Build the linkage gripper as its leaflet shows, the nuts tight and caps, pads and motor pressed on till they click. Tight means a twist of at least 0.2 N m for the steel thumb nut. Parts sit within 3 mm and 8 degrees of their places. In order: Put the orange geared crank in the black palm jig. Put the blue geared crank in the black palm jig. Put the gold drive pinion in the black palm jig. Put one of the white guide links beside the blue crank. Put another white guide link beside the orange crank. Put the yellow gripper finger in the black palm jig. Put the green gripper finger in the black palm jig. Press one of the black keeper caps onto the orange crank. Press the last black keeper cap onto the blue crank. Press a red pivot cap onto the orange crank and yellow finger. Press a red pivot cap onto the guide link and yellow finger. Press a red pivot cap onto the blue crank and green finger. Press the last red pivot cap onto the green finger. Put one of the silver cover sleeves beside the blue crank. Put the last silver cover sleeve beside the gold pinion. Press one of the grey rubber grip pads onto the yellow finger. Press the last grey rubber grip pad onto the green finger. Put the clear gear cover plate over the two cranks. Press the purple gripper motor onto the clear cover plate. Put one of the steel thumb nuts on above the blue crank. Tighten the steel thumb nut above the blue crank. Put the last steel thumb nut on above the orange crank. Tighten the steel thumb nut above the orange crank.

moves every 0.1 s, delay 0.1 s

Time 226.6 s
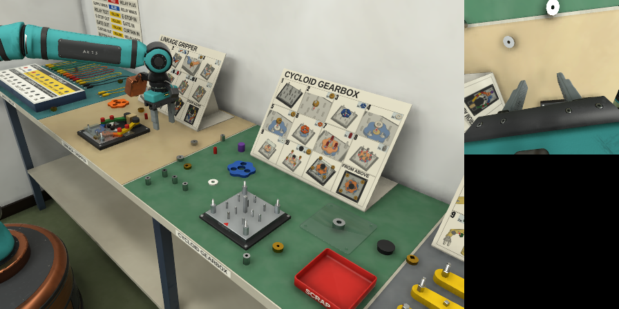C529 R443643552499600500438500421060

R579499485500496499500
R578499485499495499500
R574499486499495499500
R569499486499496499500
R562499489500496499500
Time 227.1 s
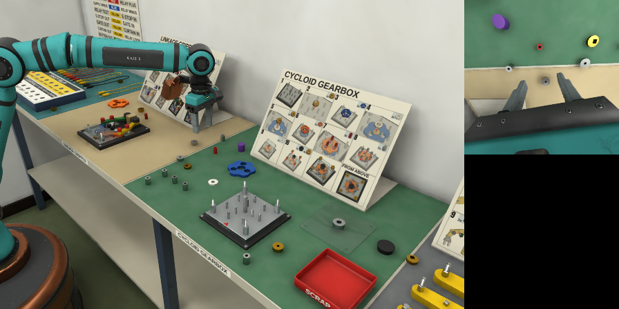C529 R476643546499600500444500417060

R556500489500497499500
R548501491500497499500
R541503492
R531506495500498499500
R522509496
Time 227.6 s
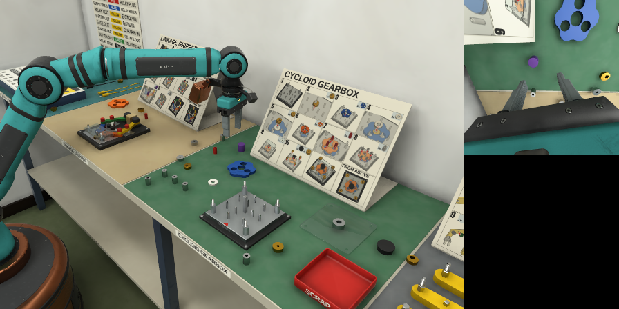C529 R497644541500600500447500415060

R511510498
R504509498
R500506499
hold
hold
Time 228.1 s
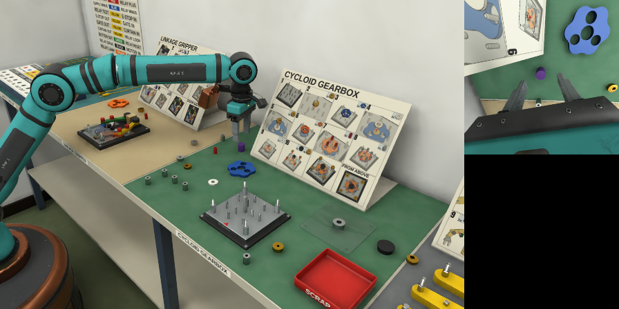C529 R502648540500600500448500415060

R499499500
hold
hold
R499505500500500500476
R500512501
R500519501
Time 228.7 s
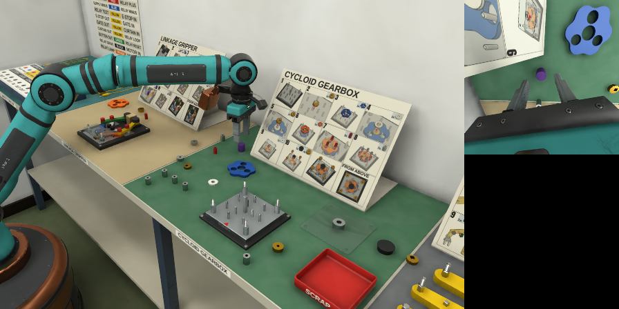C529 R502650541500600500448500415036

R499521501
R499518500
R498513499
R499508499
R499504499
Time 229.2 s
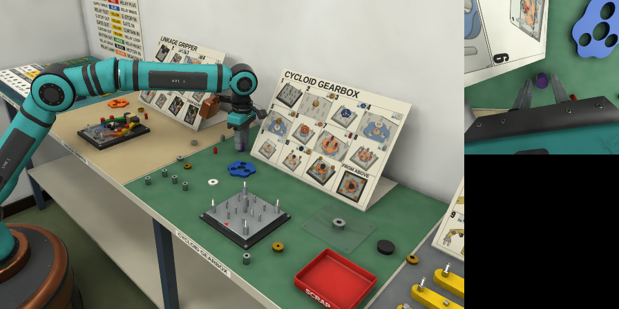C529 R502658541500600500448500415036

R499501500
hold
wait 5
R498497500
hold
hold
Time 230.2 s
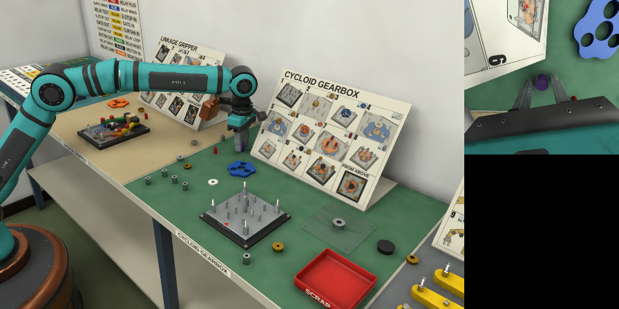C529 R502658541500600500448500415036

R499498499500500500464
hold
hold
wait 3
R499494500
R499487500
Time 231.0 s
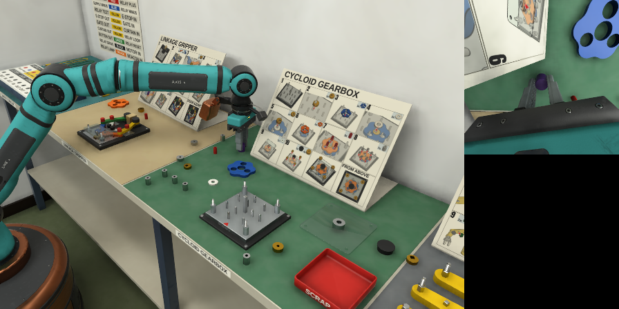C529 R502658541500600500448500415022

R499479500
R498475500
R498477499
R499481499
R499487499
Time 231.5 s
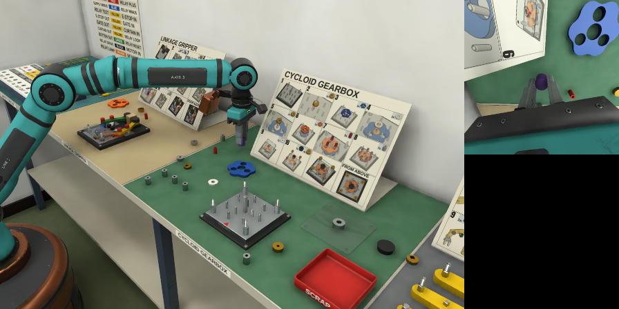C529 R502651541500600500448500415022

hold
hold
hold
hold
R495489500
R489481501
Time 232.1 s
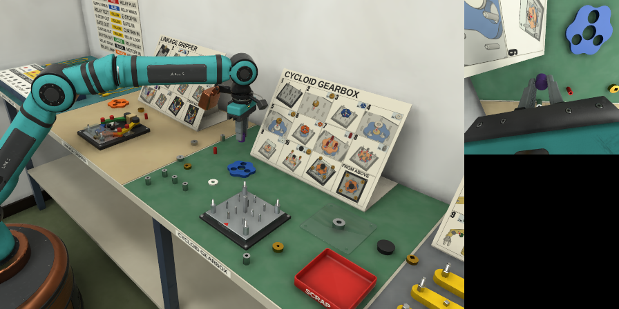C529 R502649541500600500448500415022

R472474504
R454475506
R435482509
R423488510
R416495511
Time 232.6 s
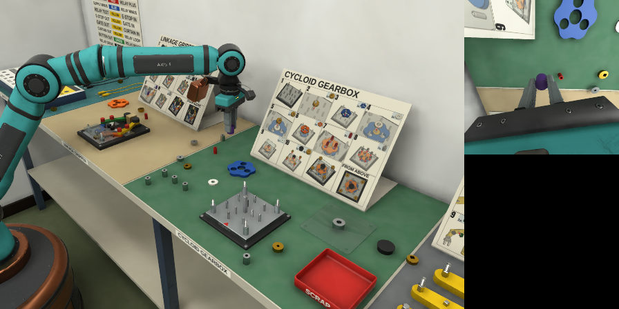C529 R487641543500600500448500415022

R414497511
R414498510
R414498511
R414498511
R414499511
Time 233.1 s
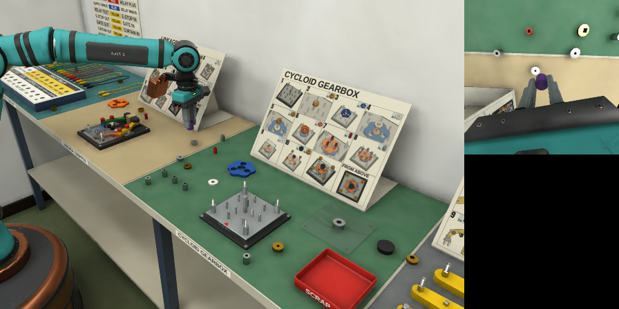C529 R452640548501600500448500415022

R414498511
R414498511
R414498511
R415499511
R419499510
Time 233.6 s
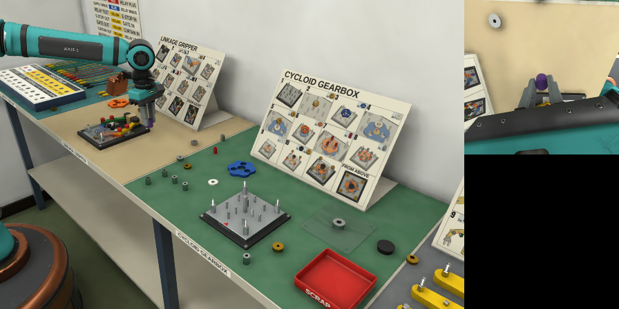C529 R417640554501600500448500415022

R423498510
R430498509
R437499508
R446500507
R454502506
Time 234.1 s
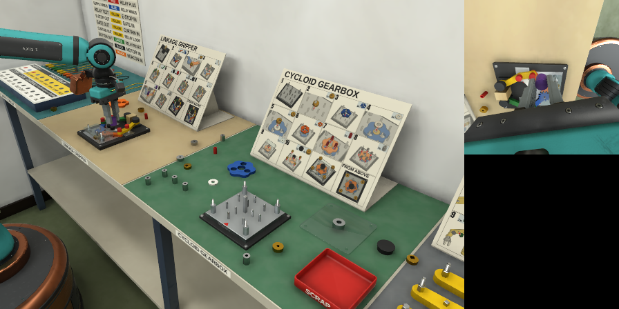C529 R387641558500600500448500415022

R465505504
R474508503
R485509502
R493509501
R498507500
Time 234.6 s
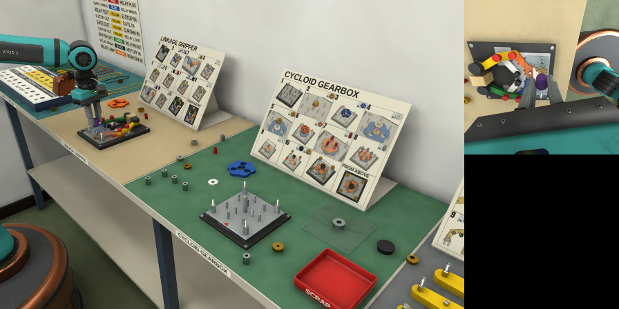C529 R375644560500600500448500415022

R499505499
hold
R499501499
hold
R499500500
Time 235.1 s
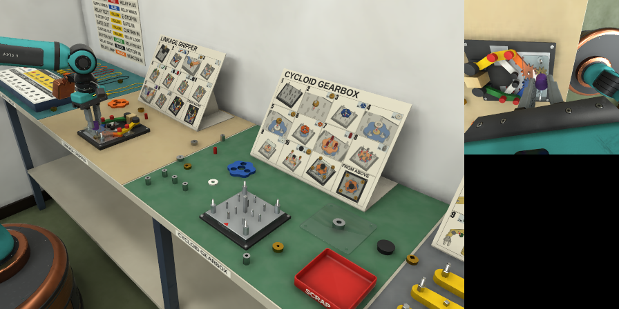C529 R375646560500600500448500415022

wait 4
R500499499
hold
hold
hold
R499500499
R499501499
R499503499
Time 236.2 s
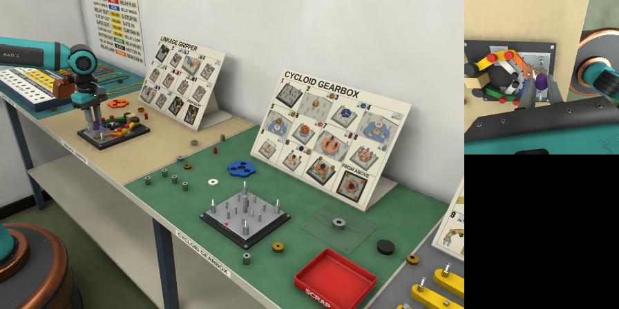C529 R375646560500600500448500415022

R499504500
R499505500
R499505500
R499505499
R499505499
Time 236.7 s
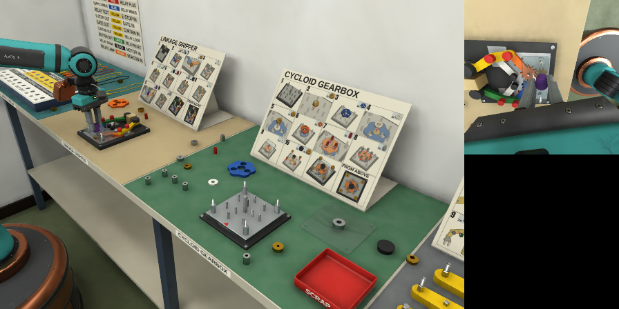C529 R375648560500600500448500415022

R499506499
R499506500
R499505500
R499504500
R499505500
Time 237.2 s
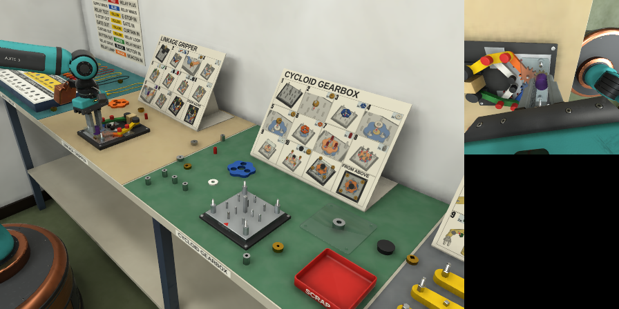C529 R375650560500600500448500415022

hold
hold
R499503500
R499501500
R499500500
hold
hold
R499499499
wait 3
R499499499500500500515
R499499499500500500505
hold
hold
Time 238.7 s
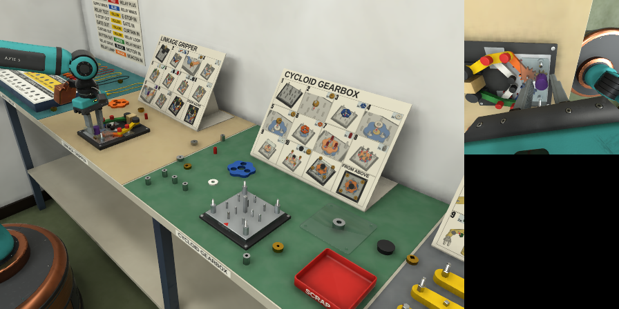C529 R375650559500600500448500415027

R499498500
R499493500
R499484501
R509480500
R522480498
R542486496
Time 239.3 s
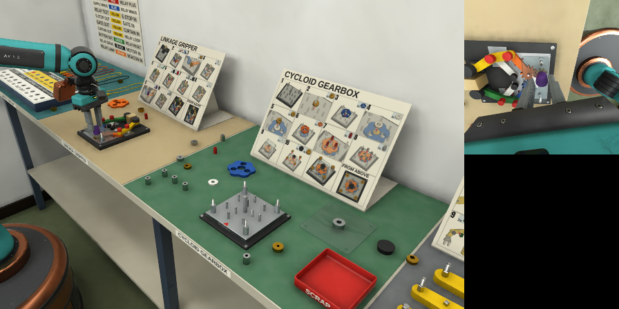C529 R376646560500600500448500415027

R559491494
R570495493
R576498493
R578499493
R579499493
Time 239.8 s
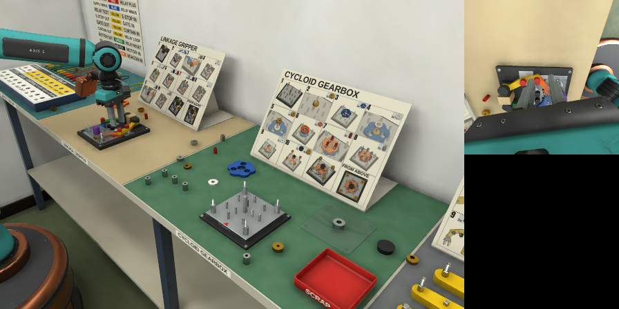C529 R402643557499600500448500415027

R579499493
R578499493
R574499493
R570499493
R563499494
